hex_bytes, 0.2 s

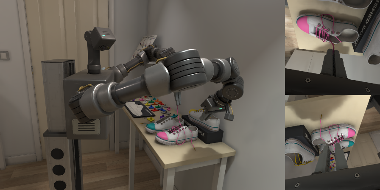R 292 293 769, -24 81 54, -92 0 -40, 12. L 218 294 992, 15 94 -30, 96 -6 27, 3. Base. Camera 507, 1 25 97, 100 -4 0

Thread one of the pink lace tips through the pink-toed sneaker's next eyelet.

800800800800800800E3092F7B259284A63D7CFFF6800800800
